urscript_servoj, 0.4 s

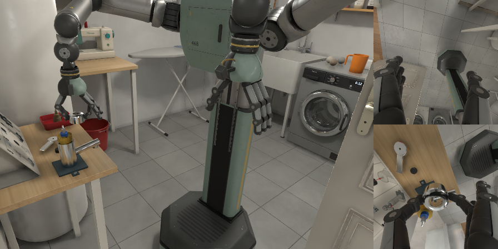R joints 105 41 -117 98 -72 9 -6, 548 -256 164, 1 0 -100, -88 48 0, 46, tips 0 -33 144, 23 85 142, 0 31 146, -23 81 144. L joints 153 55 -141 124 -77 29 -123, 422 332 331, 0 0 -100, 0 -100 0, 126, tips 0 76 145, 23 -74 147, 0 -74 147, -23 -74 147. Torso joints 780. Base. Camera 914 621 573, -67 -60 -44, -68 73 5
servoj([1.8380, 0.7171, -2.0372, 1.7023, -1.2528, 0.1548, -0.1062]) # right
rq_move(162) # right
set_thumb([0.000, -0.033, 0.144]) # right
set_index([0.023, 0.085, 0.142]) # right
set_middle([0.000, 0.031, 0.146]) # right
set_ring([-0.023, 0.081, 0.144]) # right
servoj([2.6637, 0.9622, -2.4563, 2.1679, -1.3438, 0.4982, -2.1432]) # left
rq_move(0) # left
set_thumb([0.000, 0.076, 0.145]) # left
set_index([0.023, -0.074, 0.147]) # left
set_middle([0.000, -0.074, 0.147]) # left
set_ring([-0.023, -0.074, 0.147]) # left
set_torso([0.780])
set_base([0.000, 0.000, 0.0000])

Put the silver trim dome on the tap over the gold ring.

servoj([1.9506, 0.5105, -2.0936, 1.4752, -1.2668, 0.3534, -0.0859]) # right
rq_move(193) # right
set_thumb([0.000, -0.004, 0.135]) # right
set_index([0.023, 0.081, 0.144]) # right
set_middle([0.000, -0.010, 0.129]) # right
set_ring([-0.023, 0.078, 0.145]) # right
servoj([2.6649, 0.9617, -2.4554, 2.1676, -1.3444, 0.4996, -2.1432]) # left
set_base([0.000, 0.000, 0.0001])
